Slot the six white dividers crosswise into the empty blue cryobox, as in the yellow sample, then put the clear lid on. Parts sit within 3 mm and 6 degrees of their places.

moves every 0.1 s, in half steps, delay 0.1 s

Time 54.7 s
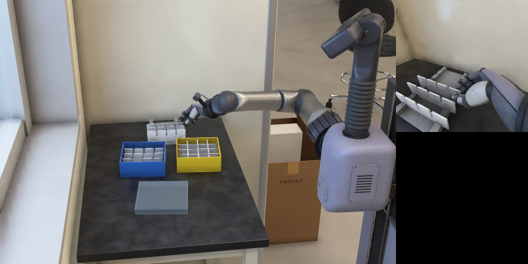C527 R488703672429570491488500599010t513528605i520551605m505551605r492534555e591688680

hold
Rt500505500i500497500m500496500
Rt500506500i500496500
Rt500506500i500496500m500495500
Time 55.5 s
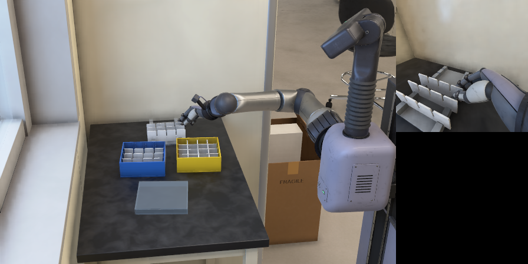C527 R488704672429569491488500599000t513533606i520546606m505545606r492534555e590687680

Rt503525488i497491495m499490493r500500498
Rt504532482i497487493m499486491
Rt504530483r500500497
Ri497486494
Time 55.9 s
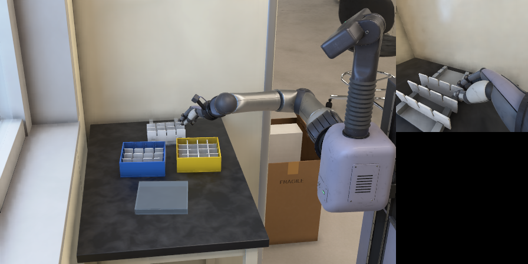C527 R487704671429569491488500599000t513536604i520545605m505544605r492534554e590687680

Ri494488494m500486492r500500498
R500494498r500500498
R500478498
R500456498i498487494r500500498
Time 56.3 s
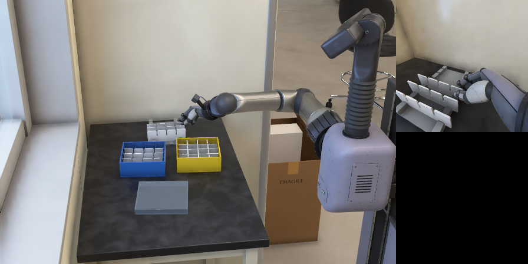C527 R488704672429570491488500599000t512536604i519545605m505545605r492534551e590687680

R500426496
R497404492502498498500t505529484r500501498
R489402481511490491500
R480414465521482484500
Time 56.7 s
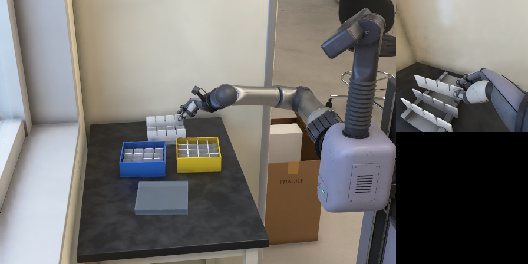C527 R487695671429570491488500599000t513536604i523544604m505545605r492534549e589685680

R473436454529476480500
R470452448534472478500m499485491r500501499
R468462446536472475500
R468466444536470475500
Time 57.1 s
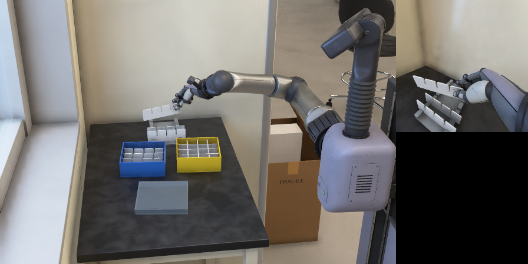C527 R484684666437577494476489596000t513535604i523543604m505545605r492535548e582675679

R466468442534470476500
R466470442534470476500i493488494r500501499
R466470442534470476500
R468470442536470475500
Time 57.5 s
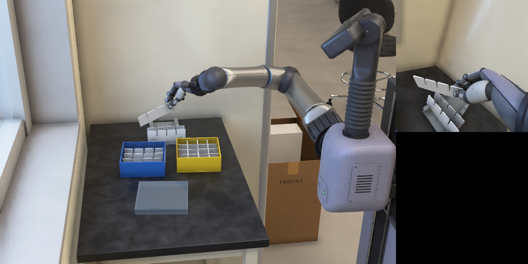C527 R480680658447585499461476589000t513535604i523543604m505545605r492536547e575665676

R468470442536470475500
R468472442536470475500e455452461
R468472442536470475500e453456457
R468472442534470476500
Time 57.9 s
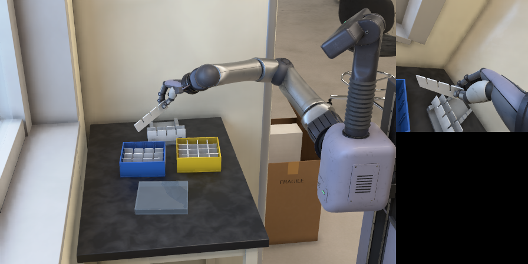C527 R474675649460591510442466574000t512536604i520545605m504545605r492537546e568656670

R468472442534472476500
R468474442534472476500
R468476440536470475500
R468480440536470475500
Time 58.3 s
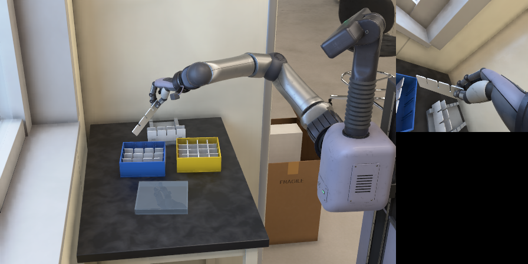C527 R469671641470593522426463556000t512536604i520545605m504545605r492537546e561649663

R468482442536470475500
R470486442534470476500
R470488442534470476500
R470490442534472476500
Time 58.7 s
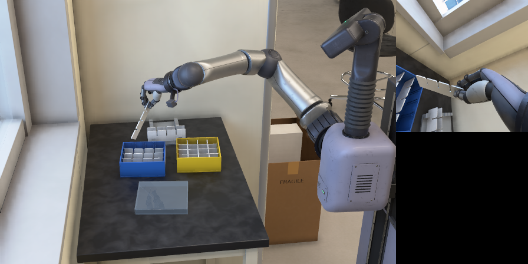C527 R464669632478591536414465536000t512536604i520545605m504545605r492537546e555644654

R470490442536472475500
R470494442536470475500e464490440
R470500440536470475500e464496442
R470508442534470476500t506529484i496486493m499485490
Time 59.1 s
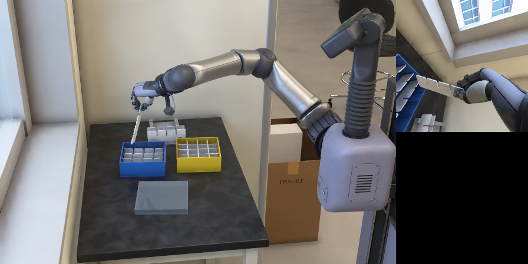C527 R460667624483585550405472516000t512536604i520545605m504545605r492537546e550640644

R472514444534472478500
R474516446533474478500
R479514455527478482500
R484510467519482487500i493486493m497485491
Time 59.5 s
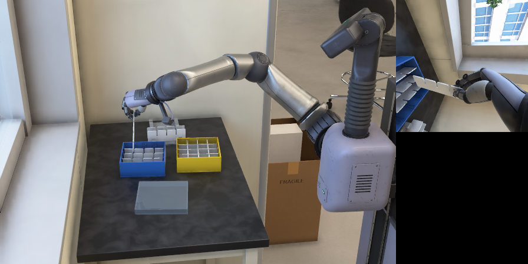C527 R455669616485576563401484496000t513535604i523543604m507545605r492537546e544640635

R491506481511490491500
hold
Rt506529484i497486493
R502498496
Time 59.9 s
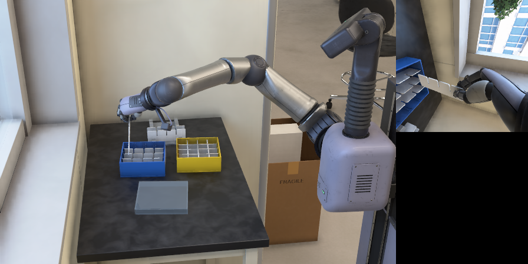C527 R452670612485572568401491488000t513536604i518545605m506544605r492537546e542641631

hold
hold
R502498500500500498500
R502498500501502492500i494486492
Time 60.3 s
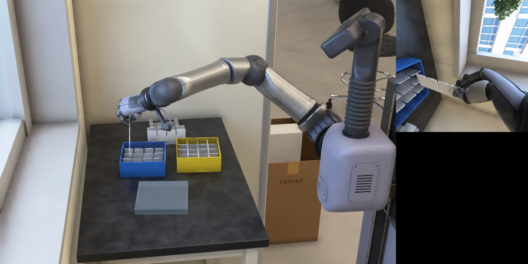C527 R452670612485572568401491488000t514535604i523544605m506544605r492537546e542641631

R502498500501502488500
R504498500501504486500
R504502498499502488500i498486494m498487492
R504506498
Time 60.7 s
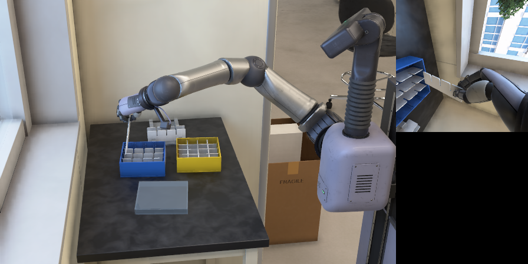C527 R453671612490572569401496489000t514535604i517545605m506543604r492537546e541641629

R502510498
R502512500t503528484i500484493
R502514500
R502514498
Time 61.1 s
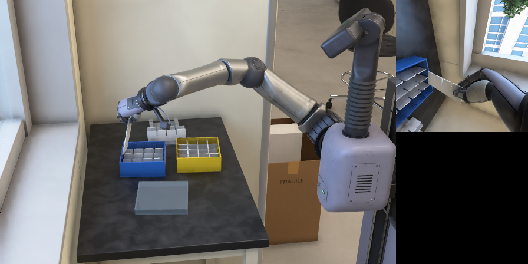C527 R453672612492573568401500489000t515536604i516547605m505542604r492537546e541642628

R502514498t501527485i502483492m499489493
R502512498
R502514498
R500518500
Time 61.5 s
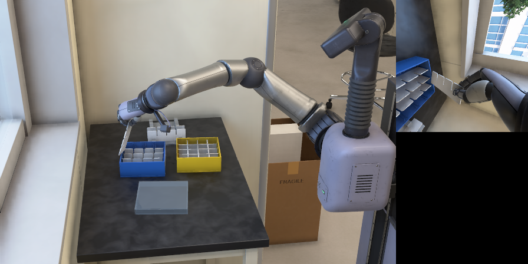C527 R453674612492572568401499489000t516537604i517547606m505542604r492537546e541642629

R498522500t498528485m499491495
R498498500
hold
Rt497528484m502491494
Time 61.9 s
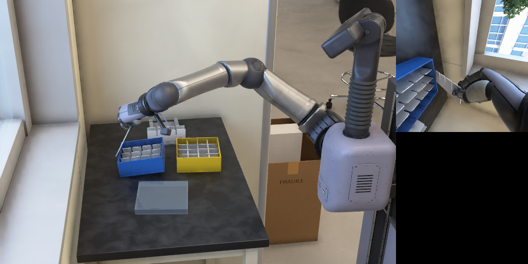C527 R453676612492572569401499489000t516536604i518547605m502540603r492537546e540643629

hold
hold
hold
R502486498t496528484m500491495
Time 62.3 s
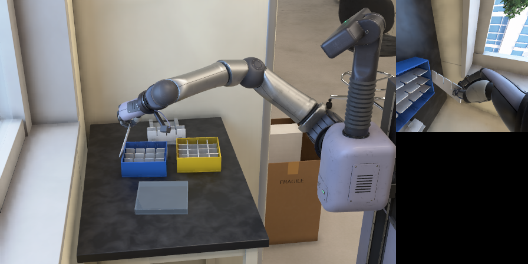C527 R453674612492573568401500489000t516536604i518547605m504541603r492537546e541642629

R502478498
R502472498
R502476498t493528484m497492496
R502482498
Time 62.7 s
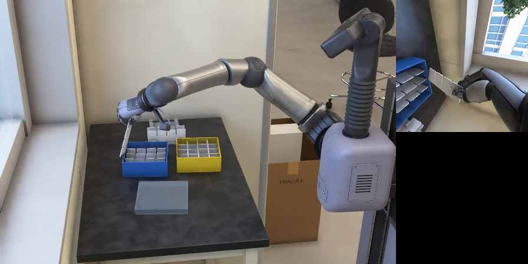C527 R453672612492572568401499489000t516536604i518547605m507542604r492537546e541641628

hold
Rm500488492
hold
Rt497527485m501486491
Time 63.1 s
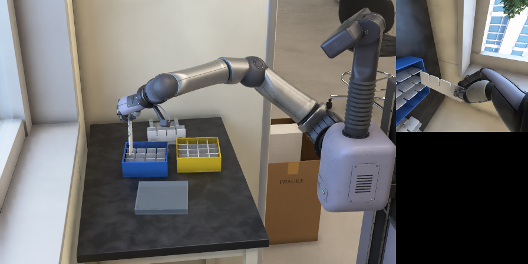C527 R453670612492573568401500489000t513537604i518546605m503544605r492537546e541641628

hold
R502500498502500500500
R506500500502496500500
R510502499504490498500
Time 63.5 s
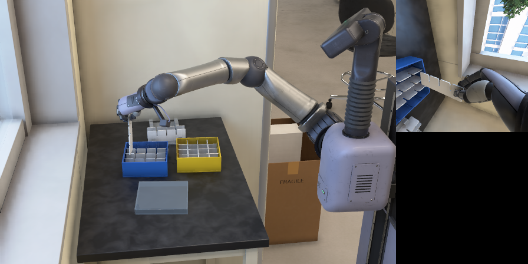C527 R453670612492572569401500489000t513536604i518546605m504544605r492537546e541641628

R512500499504486498500
R514502499504482498500
R512500499504484498500t496527485m500487492
R510502499504488498500
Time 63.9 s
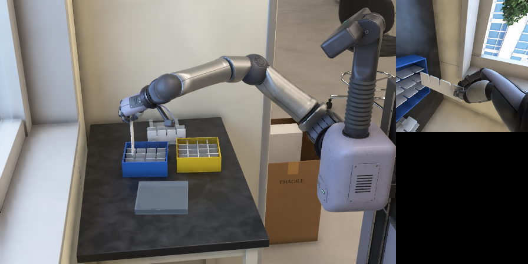C527 R454671612488571569402501482000t513536604i518546605m504544605r492537546e542640630

R508504499
R506508498
R504512500
R502514500
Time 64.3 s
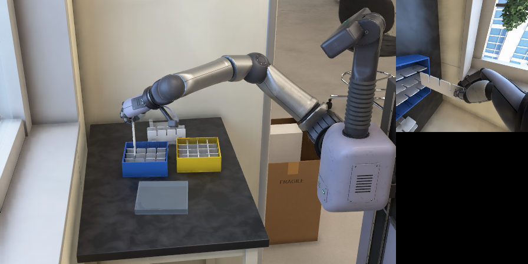C527 R455672612486570570402502478000t512536604i518546605m504544605r492537546e544640633

R502514498
R502514498
R502514498t495527485e494510506
R502514498
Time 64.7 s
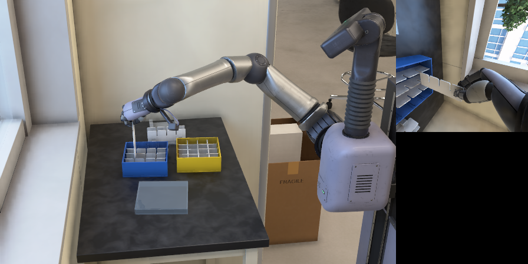C527 R455674613486570570402502478000t512536604i518546605m504544605r492537546e543640633

R502514498
R502514498
R502512498
R502514498
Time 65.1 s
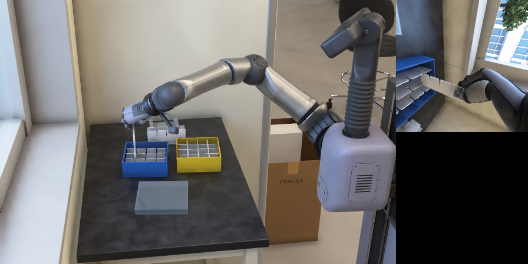C527 R455677613486570570402502478000t512536604i518546605m504544605r492537546e543642634

R502514498
hold
hold
hold
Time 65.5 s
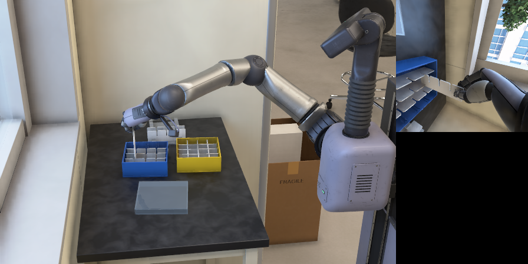C527 R455679613486570570402502478000t512536604i518546605m504544605r492537546e543642634

hold
Rt498520490i499487494m500490494
Rt498507497i500496498m500496498
Rt500499500i500501500m500501500
Rt500498500i500503500m500502500
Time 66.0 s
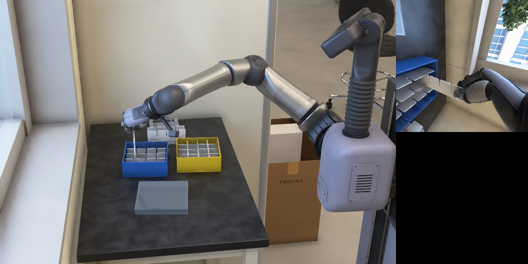C527 R455679613486570570402502478000t512535604i518546605m504544605r492537546e542642634

Rt499497500i500504500m500503500
Rt499497500i500504500m500504500
Rt500487499i500512500m500512500r500499504
Rt500488500i501509500m501511500
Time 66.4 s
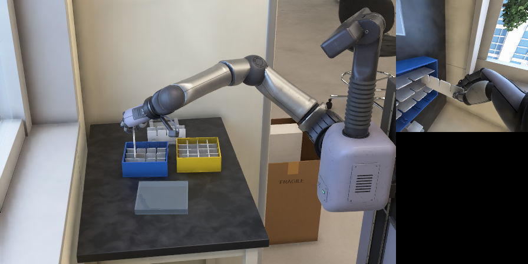C527 R455679613486570570402502478004t512532605i518550605m504548605r492537546e542642634

Ri501506500r500499504
Rt500496500r500499505
R502498498498500500500
R502498500492502499500r500499504
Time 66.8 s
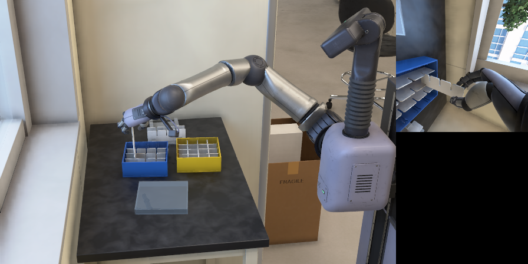C527 R455679613486570570402502478025t512521605i519558605m505558605r492535551e542642634

R500496500484504499500
R500496502472506498500
R500494504462510497500
R500496504456512497500
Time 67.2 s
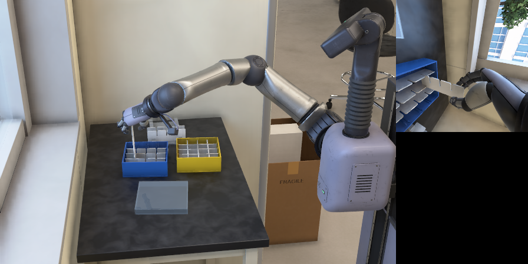C527 R455679613488575565402501480025t512521604i519558605m505558605r492534555e543643635

R498496504454512495500
R498496504452512495500
R498496504452512495500e502522528
R500496506450512498500
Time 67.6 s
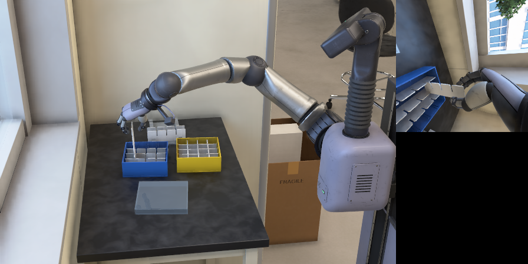C527 R455679613493589545401500486025t512521604i519558605m505558605r492534555e543644639

R500496506452512497500
R500496506452514495500
R500496506452514495500
R501498508450510496500
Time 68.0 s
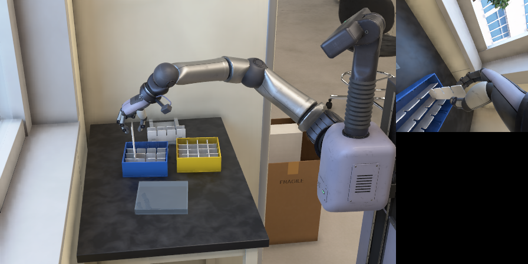C527 R455679613497598520400499493025t512521604i519558605m505558605r492534555e544648643

R501500512450508498500
R501500514450504498500
R501500514450502500500
R501502514450500500500
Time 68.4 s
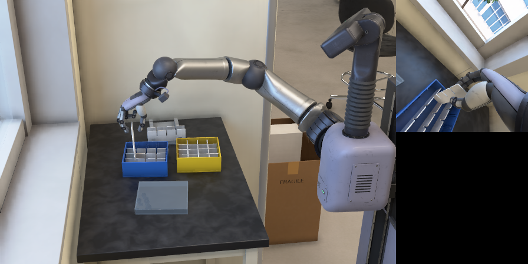C527 R455679614500600493400500498025t512521604i519558605m505558605r492534555e545651648

R501502514450500500500
R501502516448500500500e511544537
R501502516448500500500e511546535
R501504516448500500500
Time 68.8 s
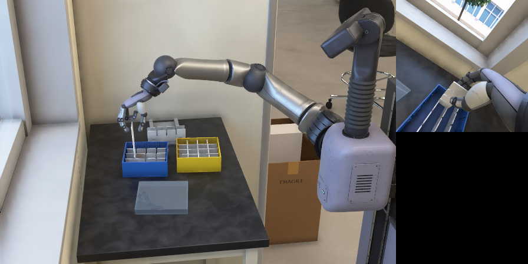C527 R454680616501594466400500498025t512521604i519558605m505558605r492534555e547656654

R501504514450500500500
R501506514450500500500
R501506514450500500500
R503512512450500500500
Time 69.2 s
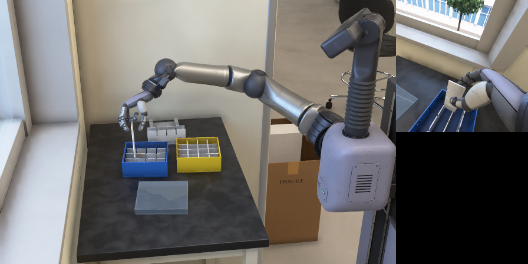C527 R454680617501581442400500498025t512521604i519558605m505558605r492534555e548663659

R503516510448500500500
R503522508448500500500
R500524506448500500500
R500524506450502500500
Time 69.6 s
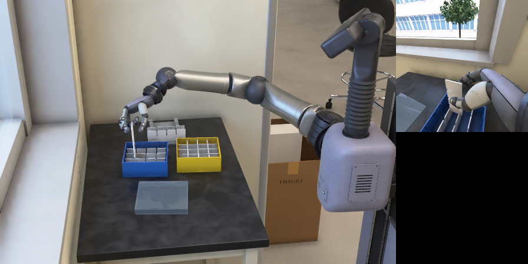C527 R455682618502562422400500498025t512521604i519558605m505558605r492534555e550670662

R500526506450502500500
R502524506452502499500
R502524504456500499500
R502518504464500499500
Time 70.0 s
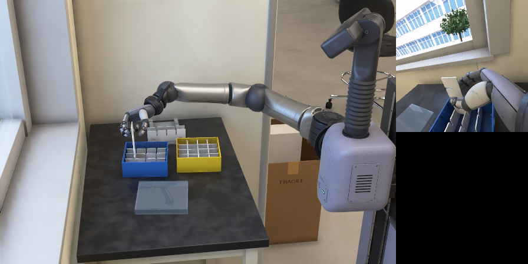C527 R454685619502539408400500498025t512521604i519558605m505558605r492534555e551677664

R500514502474500500500
hold
R502502498492500501500
hold
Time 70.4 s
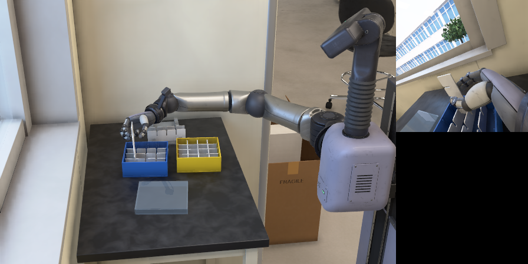C527 R454688620502523403400500498025t512521604i519558605m505558605r492534555e551682665

hold
hold
R500500498
R498500498t501504500i501497500m500496500
Rt501505500i501496500
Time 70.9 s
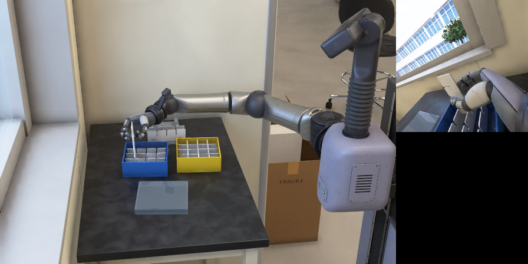C527 R454688619502521402400500498025t512521604i519558605m505558605r492534555e552683665

Ri500496500m500496500
Rt500504500i500496500m500495500
Rt500504500i500496500
Ri500496500m500495500
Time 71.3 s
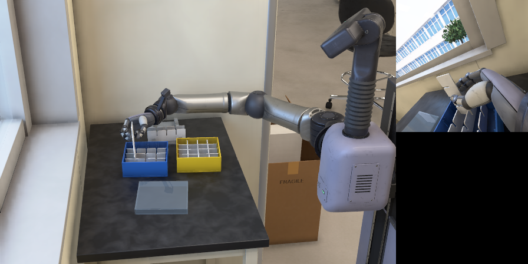C527 R454688619502521402400500498016t513525604i520554605m505554605r492534555e551683664

Rt500504500i500495500m500495500
Rt500504500i500495500m500495500
Rt500504500i500495500m500495500
Rt500504500i500495500m500495500
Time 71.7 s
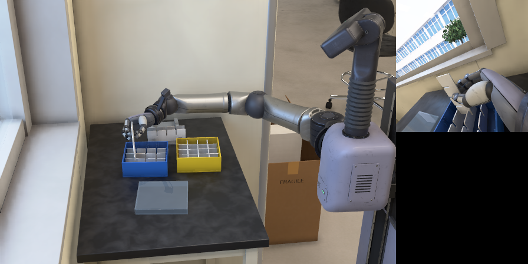C527 R454688619502521402400500498005t513530604i520549605m505548605r492534555e551683664

Rt500504500i500495500m500495500
Rt500501500i500497500m500499500
Rt501512496i498495498m500495497r500500499
Rt502523489i497491495m499491493r500500497
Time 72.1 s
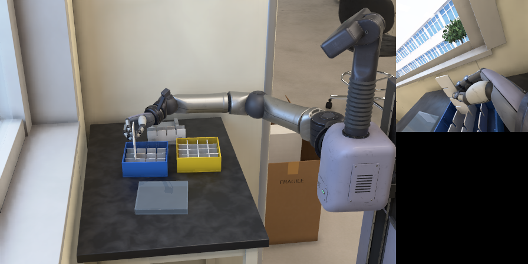C527 R454688619502521402400500498000t513532605i520545606m505544606r492534555e551683664

Rt504530483i496487493m499487491
Rt504528484
Rt504527485i497485493m500486492r500500498
Rt504526486r500500498
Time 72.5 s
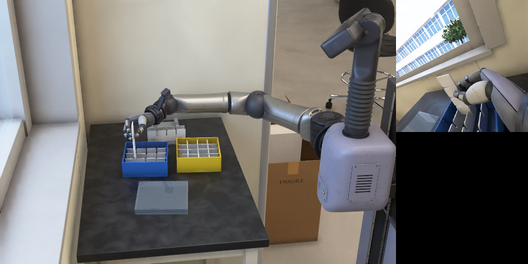C527 R454688619502521402400500498000t513535603i517544605m504544605r492534552e551683664

Rr500500498
hold
Rt503527485i495487493m499486492r500500498
hold
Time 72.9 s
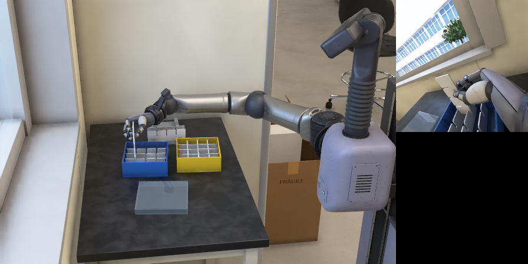C527 R454688619502521402400500498000t513535604i522543605m505544605r492534550e551683664

hold
Rr500501498
hold
hold
R502478498
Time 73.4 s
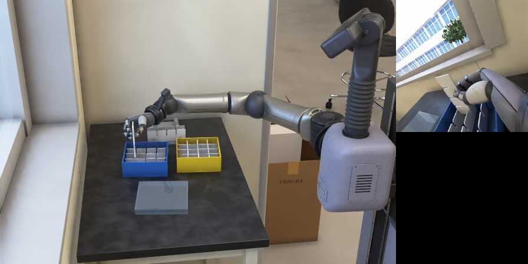C527 R454688619502521402400500498000t513535604i520544605m506544605r492535548e551683664

R504458498502498500500r499501499
R504444496512500501500e498478500
R504440494526500502500
R503450492538502503500
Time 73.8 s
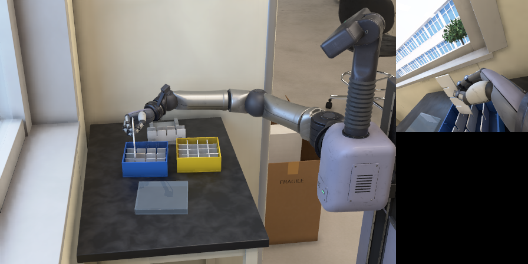C527 R454684619502523403400500498000t513535604i520544605m506544605r491536547e551681664

R501460492546502505500
R501474492550502504500
R501482492550502504500
R503488492552504504500
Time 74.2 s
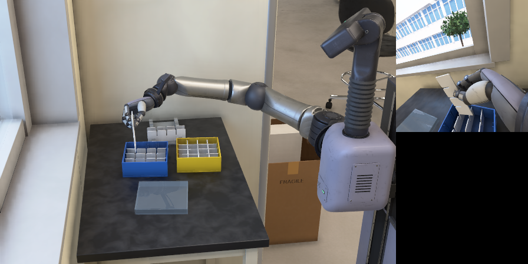C527 R454678619501544410400498498000t513535604i520544605m506544605r491536546e550674663

R503490490553504506500
R503490490553504506500
R503492488553502506500
R503494488552502504500
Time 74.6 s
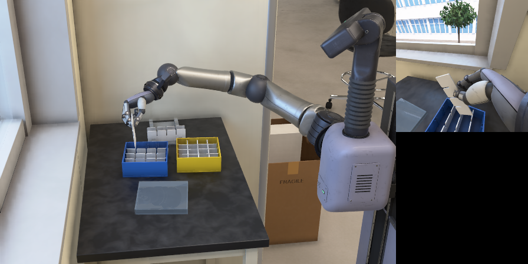C527 R454677618498567426400496499000t513535604i520544605m506544605r491536546e551667662

R503498488552502504500
R503504488552502504500
R503510488552504504500e495472484
R503514488553504506500
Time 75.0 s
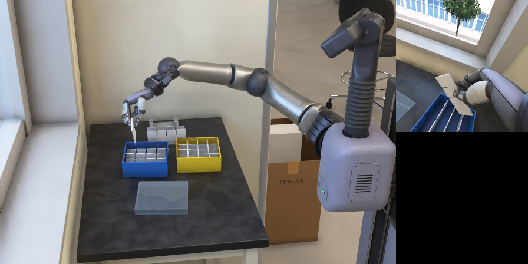C527 R454678617495585447400493499000t513535604i520544605m506544605r491536546e550661660

R503516488553504506500
R503518488553502506500i497487494m498485491
R503518486552502504500
R503522486552502504500
